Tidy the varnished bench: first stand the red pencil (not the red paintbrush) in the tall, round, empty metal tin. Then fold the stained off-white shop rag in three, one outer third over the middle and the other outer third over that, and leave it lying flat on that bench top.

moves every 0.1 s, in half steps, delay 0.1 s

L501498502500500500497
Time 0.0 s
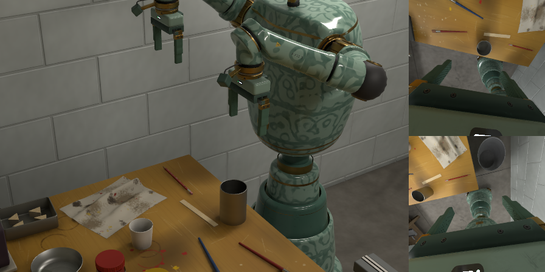C529 R474664664500600500447500585110e476619736 L525677583500600500448500586110e594646579

L495500506501504502500
L489502512501512504491
R503498501 L478502522502526508500
L463504537502538512490
L454506546503548516500
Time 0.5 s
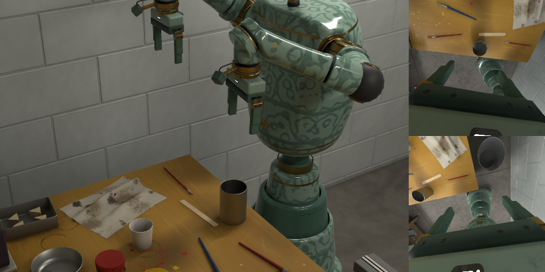C529 R474664664500600500447500585110e476619736 L522677587496600502461497592088e592648579

L451506549503552516490
L449506550504554518500
L449506552505554517490
L449506552505554517500
L449506552504554518490e452538507
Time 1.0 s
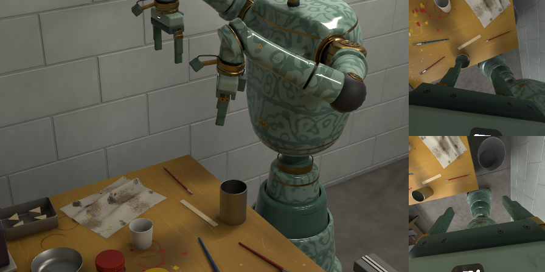C529 R474664664500600500447500585110e476619736 L508679600484598511511491599068e583654579

L452506553504554518500
L452506553504554518490
L451504551504552518500
L452506553505554517491
L454506552505552515500
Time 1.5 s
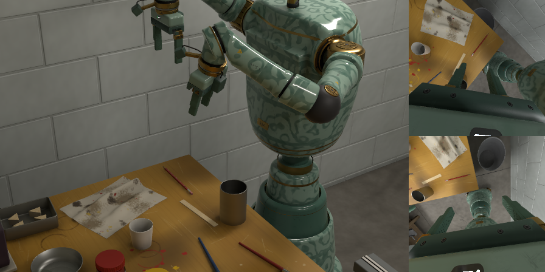C529 R474664664500600500447500585110e476619736 L494681615477594525560493580039e570663583

L457508549503550516497
L465506541502540514500
L477502528503526510500
L490500514502514506500
L497498505
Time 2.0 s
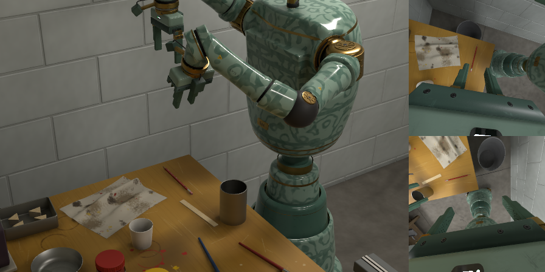C529 R474664664500600500447500585110e476619736 L485682625478591536585499553036e558669588

hold
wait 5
R501500502
R500508500 L501506502
R500520500e494516500 L501518502e505508494
R500532500e491530499 L500532500e505514488
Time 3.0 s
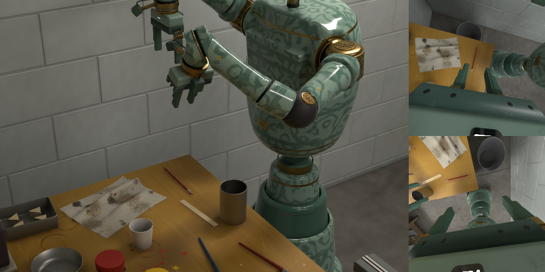C529 R474665664500600500447501585110e476620736 L485682625478591536585500552036e557670589

R498542501e489542499 L499542498e503524484
R497548499e485548499 L497548499e503532484
R500554500e483550499 L500554500e501538485
R500550500e485548499 L501550502e500540487
R500542500e487544498 L501542502500502500500e498538488
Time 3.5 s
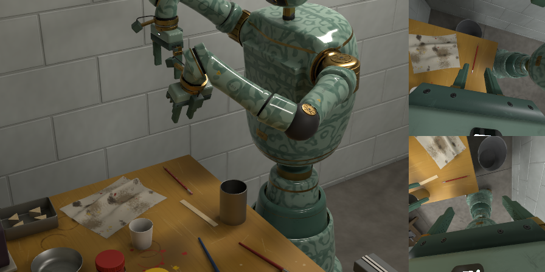C529 R474678664500600500447500585110e472631736 L484695625478591536585500552036e559678585

R501540502501500497500e487542498 L500540500e496536489
R501542502e485542499 L500540500e498536488
R502538499500500500500e487540498 L501538502e498534488
R502538499e487540498 L503538501e498536488
R501536502e487540498 L502536499e496534489
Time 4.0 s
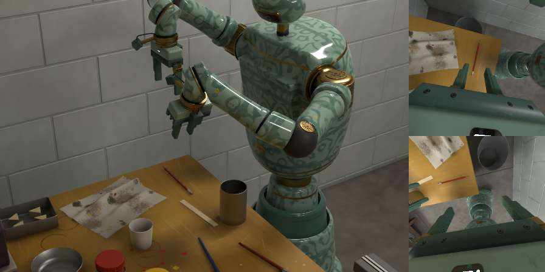C529 R473689664501600500447501585110e468643736 L484707625479591536586500552036e558688582

R501536502e487540498 L500536500e496534489
R503540501e485542499 L501538502e496536487
R503540501e484542497 L501540502e496538487
R502540499e484542497 L503540501e498536486
R503538501e485540499 L503538501e498536486
